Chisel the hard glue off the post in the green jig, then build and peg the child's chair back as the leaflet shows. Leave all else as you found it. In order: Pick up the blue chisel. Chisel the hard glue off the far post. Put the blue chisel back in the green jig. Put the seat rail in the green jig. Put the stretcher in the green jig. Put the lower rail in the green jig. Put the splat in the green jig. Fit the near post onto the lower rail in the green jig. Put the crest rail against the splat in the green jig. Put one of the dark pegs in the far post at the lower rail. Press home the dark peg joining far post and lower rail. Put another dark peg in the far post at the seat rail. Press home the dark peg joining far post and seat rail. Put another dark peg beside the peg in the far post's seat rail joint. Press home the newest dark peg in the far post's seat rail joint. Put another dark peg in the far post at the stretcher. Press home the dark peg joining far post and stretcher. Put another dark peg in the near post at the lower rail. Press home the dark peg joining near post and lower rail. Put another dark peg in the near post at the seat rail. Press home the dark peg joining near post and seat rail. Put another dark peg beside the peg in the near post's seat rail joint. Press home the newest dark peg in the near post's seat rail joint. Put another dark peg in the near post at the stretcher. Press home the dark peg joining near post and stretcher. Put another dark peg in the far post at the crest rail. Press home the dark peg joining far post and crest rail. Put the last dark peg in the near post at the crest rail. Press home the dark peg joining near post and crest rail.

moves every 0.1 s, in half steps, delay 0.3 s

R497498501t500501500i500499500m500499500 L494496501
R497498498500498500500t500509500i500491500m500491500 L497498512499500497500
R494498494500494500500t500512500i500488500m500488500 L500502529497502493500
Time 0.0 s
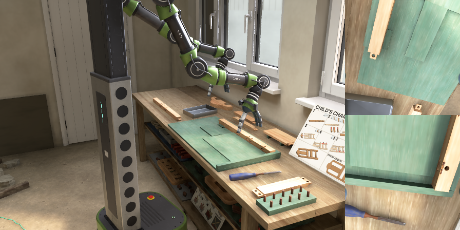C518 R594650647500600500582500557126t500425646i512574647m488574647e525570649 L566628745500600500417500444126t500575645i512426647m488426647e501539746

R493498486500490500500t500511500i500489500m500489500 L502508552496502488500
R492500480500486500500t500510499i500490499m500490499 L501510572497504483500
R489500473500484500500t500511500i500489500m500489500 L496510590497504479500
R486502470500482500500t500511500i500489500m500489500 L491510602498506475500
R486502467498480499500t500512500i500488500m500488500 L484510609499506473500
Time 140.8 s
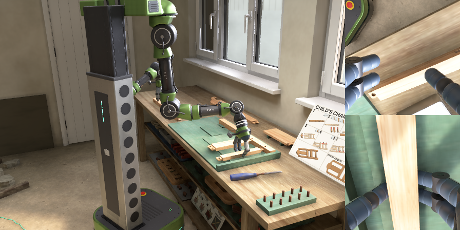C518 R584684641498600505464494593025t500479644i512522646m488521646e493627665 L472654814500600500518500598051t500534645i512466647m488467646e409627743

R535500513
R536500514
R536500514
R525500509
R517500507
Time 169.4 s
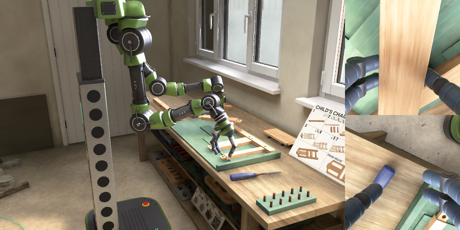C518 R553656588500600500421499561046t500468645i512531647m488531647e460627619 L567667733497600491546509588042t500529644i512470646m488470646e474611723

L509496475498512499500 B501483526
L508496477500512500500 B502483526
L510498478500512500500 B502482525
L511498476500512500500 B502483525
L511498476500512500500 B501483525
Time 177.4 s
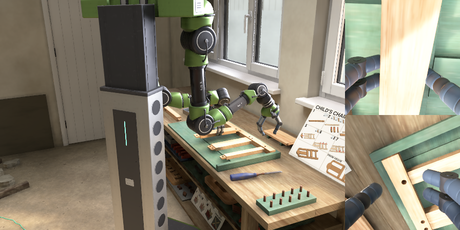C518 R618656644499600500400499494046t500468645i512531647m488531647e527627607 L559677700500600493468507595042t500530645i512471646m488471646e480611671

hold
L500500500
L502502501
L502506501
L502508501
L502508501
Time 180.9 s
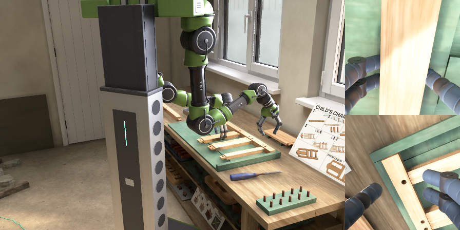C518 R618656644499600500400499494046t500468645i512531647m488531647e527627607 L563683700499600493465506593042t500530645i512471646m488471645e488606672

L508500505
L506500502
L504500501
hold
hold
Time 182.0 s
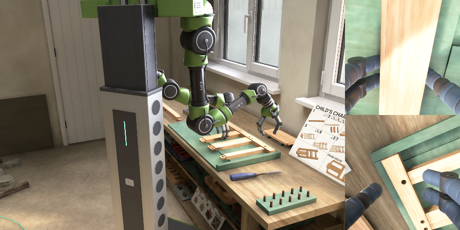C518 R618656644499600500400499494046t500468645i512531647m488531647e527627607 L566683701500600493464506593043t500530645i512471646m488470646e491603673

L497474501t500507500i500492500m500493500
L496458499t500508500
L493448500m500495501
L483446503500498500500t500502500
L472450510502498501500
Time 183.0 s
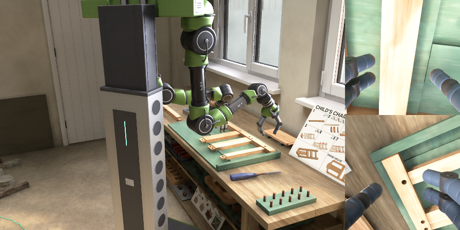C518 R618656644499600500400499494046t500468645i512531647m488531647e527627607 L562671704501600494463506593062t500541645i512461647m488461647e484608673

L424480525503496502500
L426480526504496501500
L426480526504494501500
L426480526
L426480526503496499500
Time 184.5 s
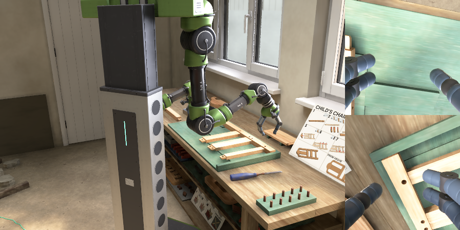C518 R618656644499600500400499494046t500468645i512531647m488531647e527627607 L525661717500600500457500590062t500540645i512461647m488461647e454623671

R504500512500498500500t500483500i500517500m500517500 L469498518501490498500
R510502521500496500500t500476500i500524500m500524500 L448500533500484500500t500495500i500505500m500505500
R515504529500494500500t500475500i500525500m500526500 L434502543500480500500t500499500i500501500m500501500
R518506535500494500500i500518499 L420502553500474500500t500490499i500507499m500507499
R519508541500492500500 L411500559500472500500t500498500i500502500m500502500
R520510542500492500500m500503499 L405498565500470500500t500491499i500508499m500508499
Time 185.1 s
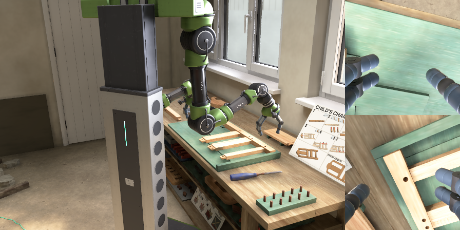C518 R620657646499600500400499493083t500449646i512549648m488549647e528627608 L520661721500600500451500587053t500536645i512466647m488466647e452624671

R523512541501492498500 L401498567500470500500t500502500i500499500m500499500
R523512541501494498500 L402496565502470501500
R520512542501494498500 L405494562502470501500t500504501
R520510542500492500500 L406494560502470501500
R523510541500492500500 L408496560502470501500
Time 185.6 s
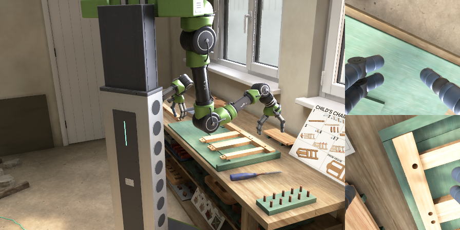C518 R625659655499600500401499488109t500436646i512563647m488563647e534626611 L501661734501600499434501575042t500530645i512470646m488471646e445625672

R523508541501492498500 L408498560500470500500
R524508540501492498500 L407498559500470500500
R523508541501492498500 L404498552502470501500
R524508544500492500500 L401498545501470503500
R524510544500494500500 L397498538501468503500
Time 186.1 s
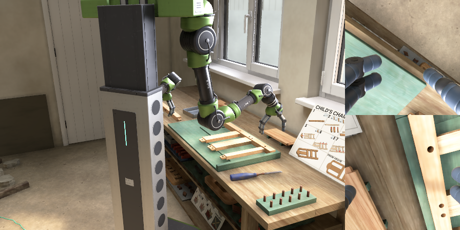C518 R630662664499600500402499482109t500436646i512563647m488563646e541625616 L482660747501600500419501559048t500533645i512468646m488469646e441625673

R524508544500494500500 L392500530500468500500
R523508541501494498500 L387500519502466501500
R521508540501492498500 L384502510502466501500
R521508540501492498500 L385500504501466503500
R524510540500492500500 L387498505500466500500
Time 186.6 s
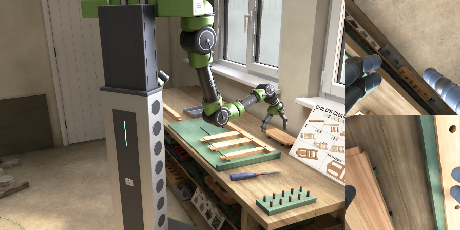C518 R635664673499600499403499477109t500436646i512563647m488563646e547623621 L461660756501600500408501539048t500533645i512468646m488469646e437625675

R526510541500494500500 L387496508500466500500
R526512541500494500500 L386498509500466500500
R526514541501494498500 L386502509501466503500
R527518539501494498500 L386504509501466503500
R526520536501494498500 L385502511501466503500
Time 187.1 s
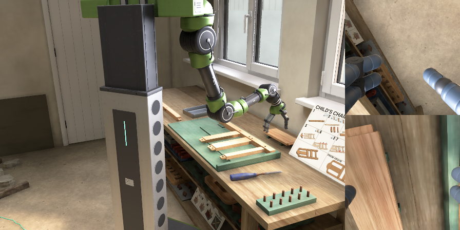C518 R640666682499600499404499472109t500436646i512563647m488563646e553620626 L437660758501600500401501515048t500533645i512468646m488469646e433626674

R527518535501494498500 L384498510500466500500
R527518535500494500500 L385500508500468500500
R529518536500494500500 L387504508499468502500
R529518533 L393506506501468503500
R526516529501496498500 L400504504501470503500
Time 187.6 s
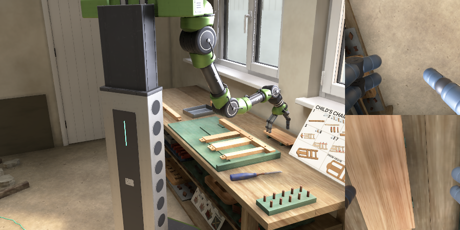C518 R646670690500600499405500468109t500436646i512563647m488563646e560616632 L413660760501600500400501490048t500533645i512468646m488469646e430625678

R520514520 L415500502502476501500
R515510514501496498500 L433498499500482500500
R507506507 L458498499500488500500
hold
R500500500
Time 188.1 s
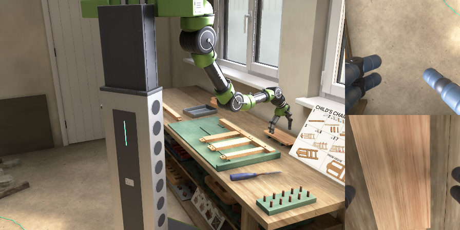C518 R652674697500600499406500465109t500436646i512563647m488563646e567611638 L392661762501600500405501470048t500533645i512468646m488469646e425624684

hold
hold
R501506498
R501512498
R502520497
R503526495
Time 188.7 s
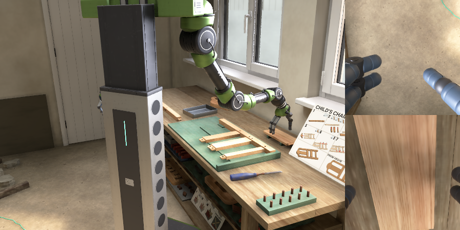C518 R653675698500600499407500464109t500436646i512563647m488563646e568610639 L388661762501600500406501466048t500533645i512468646m488469646e424623685

R503530495
R502532494
R501528496
R499524497
hold
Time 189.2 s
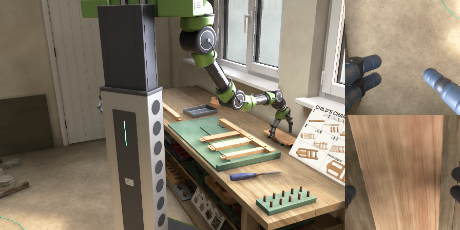C518 R653680697500600499407500464109t500436646i512563647m488563646e569609639 L388661762501600500406501466048t500533645i512468646m488469646e424623685

hold
hold
hold
Rt500505500i500495500m500495500
hold
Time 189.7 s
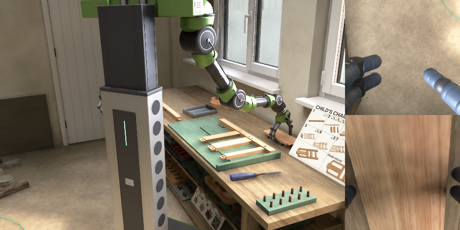C518 R653684697500600499407500464109t500436646i512563647m488563646e570608640 L388661762501600500406501466048t500533645i512468646m488469646e424623685

Ri500495500m500495500
Rt500505500i500495500m500495500
Rt500505500i500495500m500495500
Rt500505500i500495500m500494500
Rt500505500i500499500m500499500
R501498498t500507501i500494501m500494501
Rt500522500i500482501m500482501
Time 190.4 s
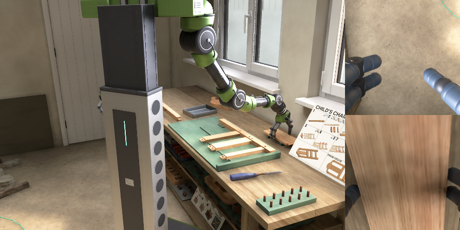C518 R653684697500600499407500464095t500444646i512556646m488556646e570608640 L388661762501600500406501466048t500533645i512468646m488469646e424623685

Rt500536496i500471499m500471499
Rt500539494i500468498m500468498
Rt500539493i500467497m500467497
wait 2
R497484498t500538494
R494468498
R492448502
R485438505
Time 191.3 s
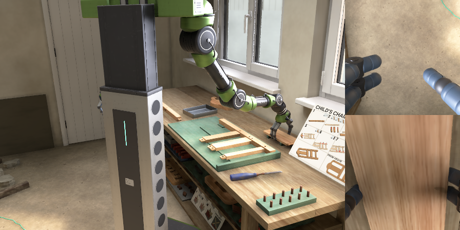C518 R653684697500600499407500464089t500448645i512554647m488554647e570608640 L388661762501600500406501466048t500533645i512468646m488469646e424623685

R472438513
R454450520
R433466526
R416476529
R408482531
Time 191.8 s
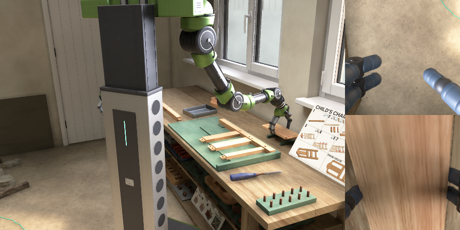C518 R650674698501600500407500464089t500448645i512554647m488554647e567611638 L388661762501600500406501466048t500533645i512468646m488469646e424623685

R405484531
R405486531
R405490531
R410490532501500503500
R413486534
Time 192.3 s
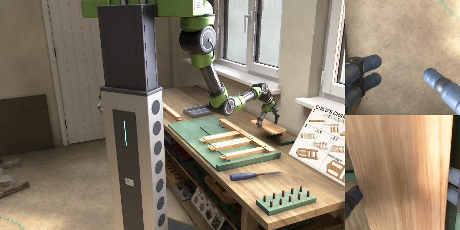C518 R633670705501600500407501464089t500448645i512554647m488554647e556616637 L388661762501600500406501466048t500533645i512468646m488469646e424623685

R413486534
R412488536
R410490535
R409490534
R410494532
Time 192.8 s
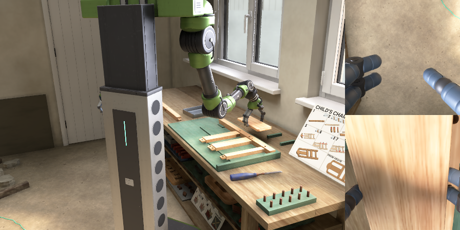C518 R614667712500600500407500464089t500448645i512554647m488554647e548619636 L388661762501600500406501466048t500533645i512468646m488469646e424623685

R410498532
R410500535
R409496536
R409498536
R409498536
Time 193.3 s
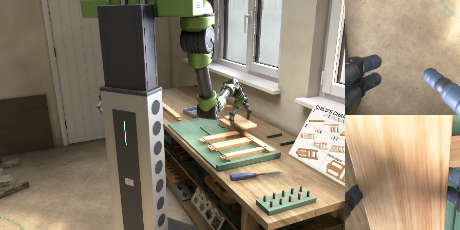C518 R595667720500600500407500464089t500448645i512554647m488554647e541620636 L388661762501600500406501466048t500533645i512468646m488469646e424623685

R409502536
R409502536
R408504535
R407502532
R412508529
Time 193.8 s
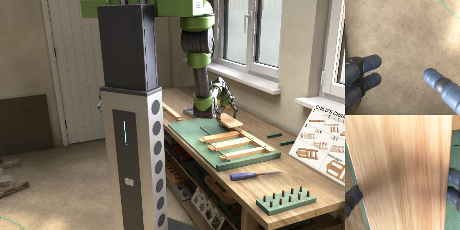C518 R576667728500600500407500464089t500448645i512554647m488554647e535620639 L388661762501600500406501466048t500533645i512468646m488469646e424623685

R421516525
R439534517
R456548512
R473552504
R484546502
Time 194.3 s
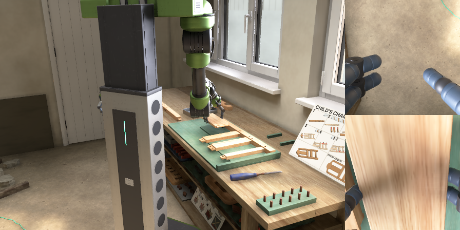C518 R557669735500600500407500464089t500448645i512554647m488554647e530619642 L388662762501600500406501466048t500533645i512468646m488469646e424623685

R492530497
R497514498
hold
hold
hold
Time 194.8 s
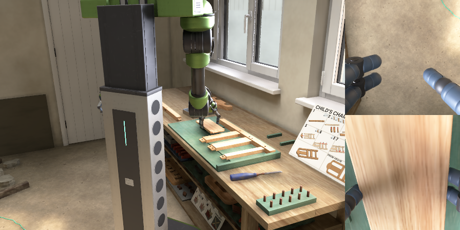C518 R552679736500600500407500464089t500448645i512554647m488554647e528619644 L388662762501600500406501466048t500533645i512468646m488469646e424623685

hold
hold
R501496498
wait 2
R504500498
R504506498
R505510496
R505512496
R505514496
R505516496
R504514498
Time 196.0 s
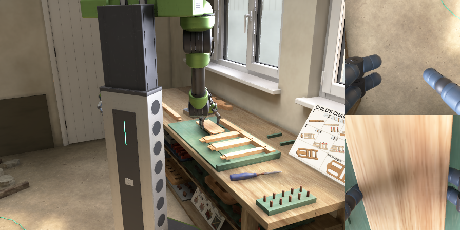C518 R553680736500600500407500464089t500448645i512554647m488554647e528619644 L388662762501600500406501466048t500533645i512468646m488469646e424623685

R503510499
R501506498
hold
hold
R501502496
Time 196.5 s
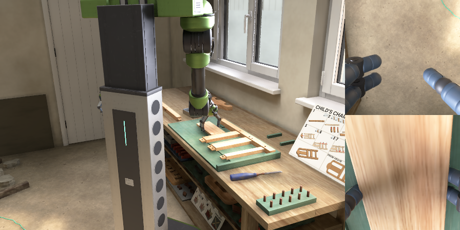C518 R554684736500600500407500464089t500448645i512554647m488554646e529619644 L388662762501600500406501466048t500533645i512468646m488469646e424623685

R501500496
R500500493
R499502490
R500502488
R502502487
R503502488
R503502488
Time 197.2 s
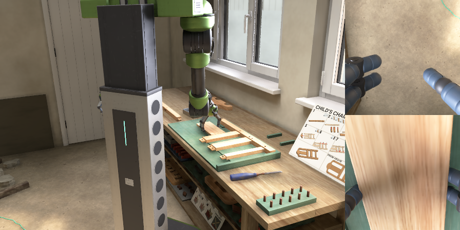C518 R554684735499600500407499464089t500448645i512554647m488554646e529619643 L388662762501600500406501466048t500533645i512468646m488469646e424623685

R504502491
R504502491
hold
hold
hold
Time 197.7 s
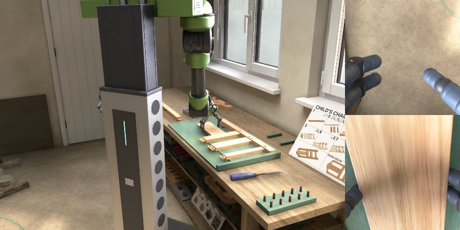C518 R554684734499600500407499464089t500448645i512554647m488554646e529620642 L388662762501600500406501466048t500533645i512468646m488469646e424623685

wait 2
R502502494
R503502492
R502502489
R504500491
R504500491
R503500492
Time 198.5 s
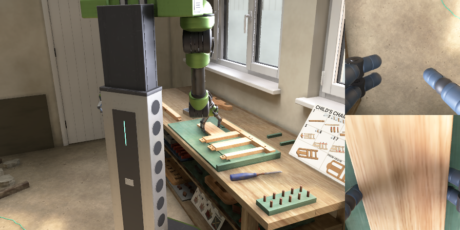C518 R554684733499600500407499464089t500448645i512554647m488554646e529620641 L388662762501600500406501466048t500533645i512468646m488469646e424623685

hold
R502500494
hold
hold
hold
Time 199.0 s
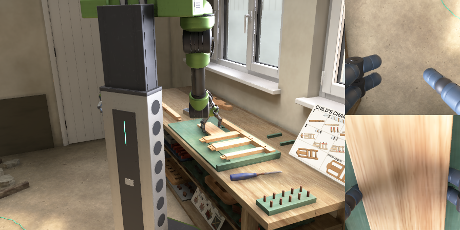C518 R555684732499600500407499464089t500448645i512554647m488554646e529620640 L388662762501600500406501466048t500533645i512468646m488469646e424623685

Rt500520499i500483500m500483500
Rt500501500i500500501m500500501
Rt500499500i500501500m500501500
Rt500498500i500503500m500503500
Rt500497500i500503500m500503500
Rt500491500i500507500m500507500
R500500500i500505500m500505500
Rt500495501i500502500m500502500
hold
